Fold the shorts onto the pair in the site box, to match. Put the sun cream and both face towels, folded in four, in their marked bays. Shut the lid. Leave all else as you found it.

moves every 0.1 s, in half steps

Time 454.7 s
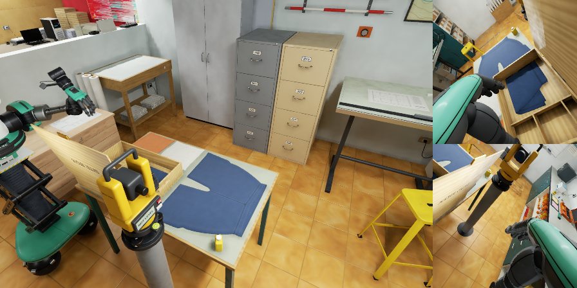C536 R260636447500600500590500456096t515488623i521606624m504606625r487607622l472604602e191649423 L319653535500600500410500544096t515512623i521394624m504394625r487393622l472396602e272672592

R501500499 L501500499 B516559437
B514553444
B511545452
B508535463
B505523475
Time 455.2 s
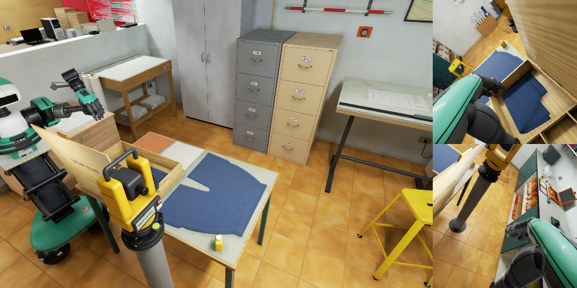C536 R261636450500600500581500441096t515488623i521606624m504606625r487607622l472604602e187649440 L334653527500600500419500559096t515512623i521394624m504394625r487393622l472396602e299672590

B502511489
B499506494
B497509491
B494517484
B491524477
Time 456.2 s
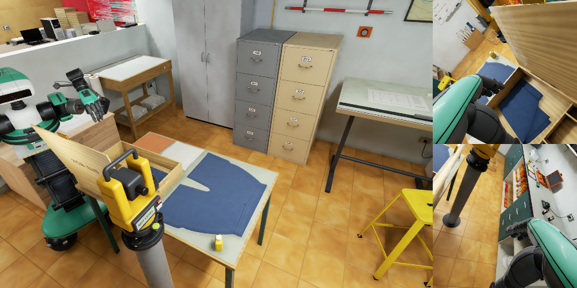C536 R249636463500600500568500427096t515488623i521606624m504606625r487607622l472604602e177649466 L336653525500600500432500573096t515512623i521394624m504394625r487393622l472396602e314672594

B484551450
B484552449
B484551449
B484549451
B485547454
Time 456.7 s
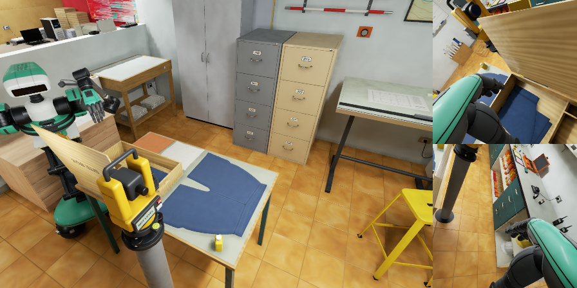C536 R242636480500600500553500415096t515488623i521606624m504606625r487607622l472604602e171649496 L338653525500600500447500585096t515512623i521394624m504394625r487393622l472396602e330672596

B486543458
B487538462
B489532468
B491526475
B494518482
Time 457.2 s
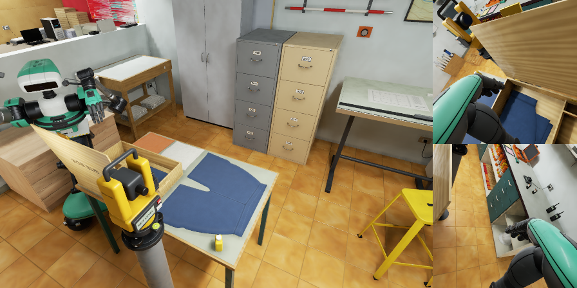C536 R239636491500600500543500410096t515488623i521606624m504606625r487607622l472604602e170649517 L340653524500600500457500590096t515512623i521394624m504394625r487393622l472396602e341672595

B496511489
hold
B497504498
B494507498
B490512497
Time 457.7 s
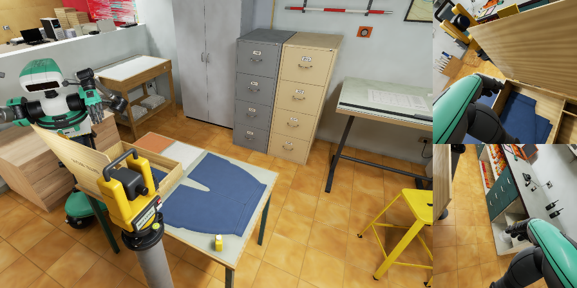C536 R238637493500600500541500409096t515488623i521606624m504606625r487607622l472604602e171649522 L340653524500600500459500591096t515512623i521394624m504394625r487393622l472396602e343672596

B486517496
B482522494
B479525493
B476529492
B473533491
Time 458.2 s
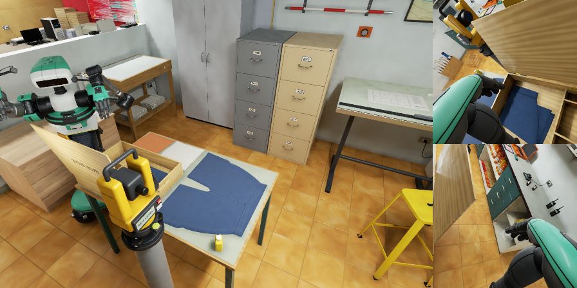C536 R243636507500600500539500408096t515488623i521606624m504606625r487607622l472604602e175649537 L345653536500600500461500592096t515512623i521394624m504394625r487393622l472396602e349672608

B471536490
B469538489
B467541488
B466542488
B465543488
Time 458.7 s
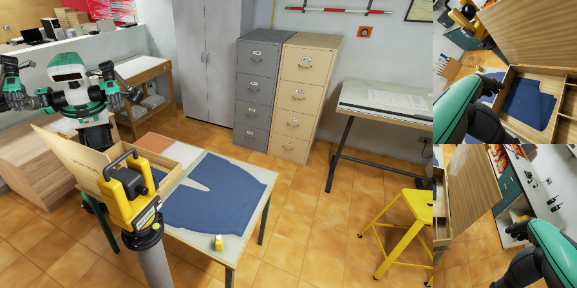C536 R251636533500600500535500406096t515488623i521606624m504606625r487607622l472604602e184649563 L354653557500600500465500594096t515512623i521394624m504394625r487393622l472396602e361672626

B465544488
B465544488
B465542488
B466541489
B468540489
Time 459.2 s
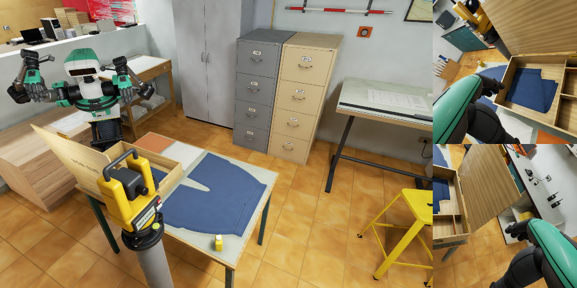C536 R260636556500600500531500405096t515488623i521606624m504606625r487607622l472604602e195649591 L364653576500600500469500595096t515512623i521394624m504394625r487393622l472396602e374672646

B470537490
B472534491
B475531491
B478527492
B481523494
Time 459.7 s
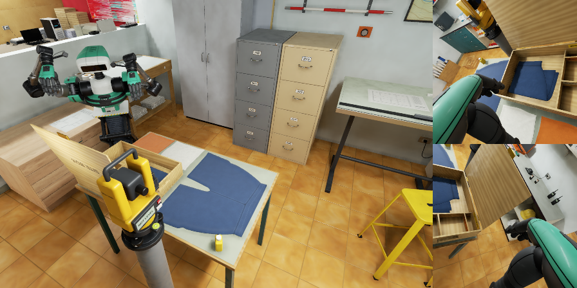C536 R268636576500600500528500404096t515488623i521606624m504606625r487607622l472604602e204649612 L373653593500600500472500596096t515512623i521394624m504394625r487393622l472396602e385672661

B484519495
B488515496
B492510497
hold
B498502499
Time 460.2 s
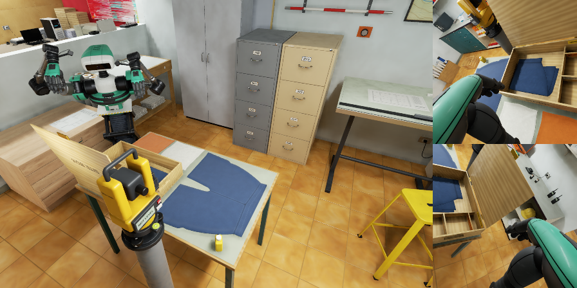C536 R271636583500600500527500404096t515488623i521606624m504606625r487607622l472604602e208649620 L376653598500600500473500596096t515512623i521394624m504394625r487393622l472396602e389672667

B498504497
B497509493
B497513490
B495518488
B493522485
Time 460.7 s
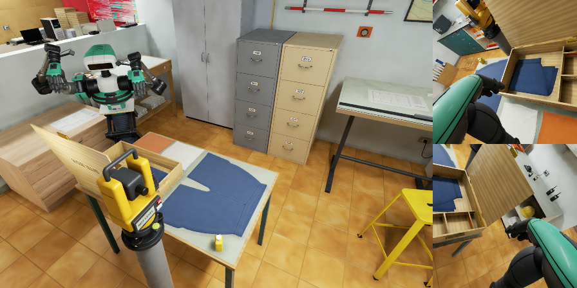C536 R272636585500600500524500403096t515488623i521606624m504606625r487607622l472604602e210649625 L377653597500600500476500597096t515512623i521394624m504394625r487393622l472396602e393672667

B492526481
B492529478
B491533476
B489537474
B488540471
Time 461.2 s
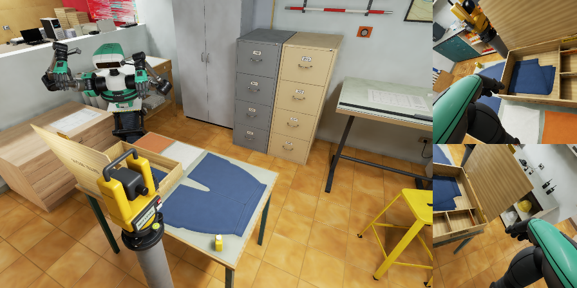C536 R277636596500600500515500401096t515488623i521606624m504606625r487607622l472604602e218649640 L383653598500600500485500599096t515512623i521394624m504394625r487393622l472396602e404672667

B487543469
B487546467
B486549465
B486551463
B485552462
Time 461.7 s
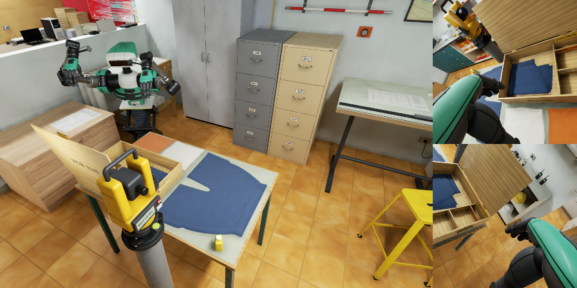C536 R285636610500600500502500400096t515488623i521606624m504606625r487607622l472604602e232649661 L391653599500600500498500600096t515512623i521394624m504394625r487393622l472396602e419672664

B485554461
B485555461
B485556460
B484556459
B484557459
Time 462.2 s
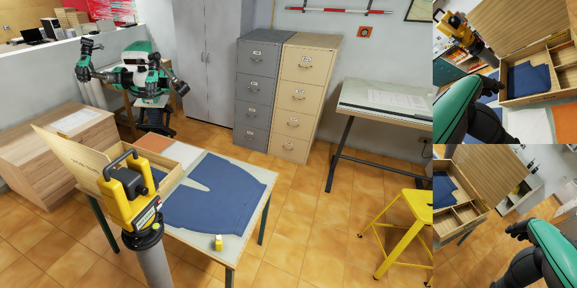C536 R295636623500600500489500401096t515488623i521606624m504606625r487607622l472604602e251649683 L399653598500600500511500599096t515512623i521394624m504394625r487393622l472396602e437672658

B484557460
B484556460
B485555460
B485554461
B485552462
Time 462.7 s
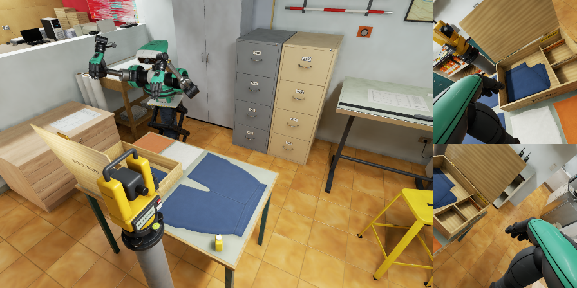C536 R309636637500600500474500403096t515488623i521606624m504606625r487607622l472604602e274649701 L408653596500600500526500597096t515512623i521394624m504394625r487393622l472396602e455672650

B486550464
B487548466
B487546467
B487543469
B488540471
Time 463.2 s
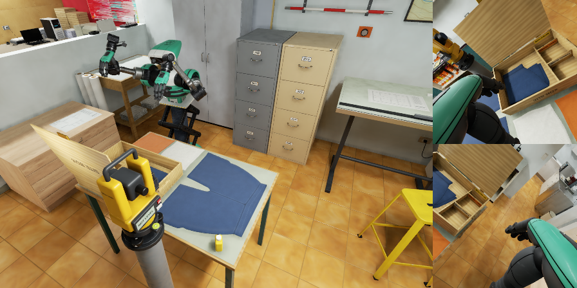C536 R323636646500600500462500407096t515488623i521606624m504606625r487607622l472604602e296649715 L415653594500600500538500593096t515512623i521394624m504394625r487393622l472396602e468672641

B489536474
B491533476
B492529479
B492526482
B493521485
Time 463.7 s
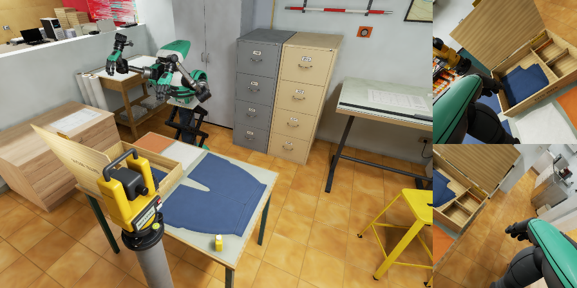C536 R333636651500600500454500411096t515488623i521606624m504606625r487607622l472604602e311649722 L420653591500600500546500589096t515512623i521394624m504394625r487393622l472396602e477672634

B495517487
B496513491
B497509494
hold
B500503499
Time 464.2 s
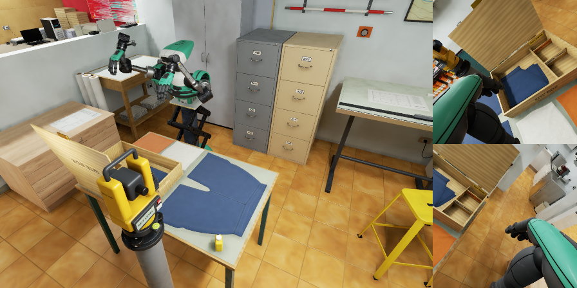C536 R336636653500600500452500412096t515488623i521606624m504606625r487607622l472604602e317649724 L421653590500600500548500588096t515512623i521394624m504394625r487393622l472396602e480672631

B500505500
B500510500
B500515501
B500520500
B500525500
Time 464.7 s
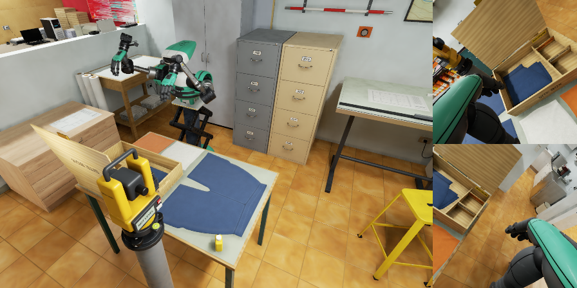C536 R342636649500600500452500412096t515488623i521606624m504606625r487607622l472604602e322649721 L428653587500600500548500588096t515512623i521394624m504394625r487393622l472396602e485672628

B500529501
B500533501
B499538501
B499543500
B500546501
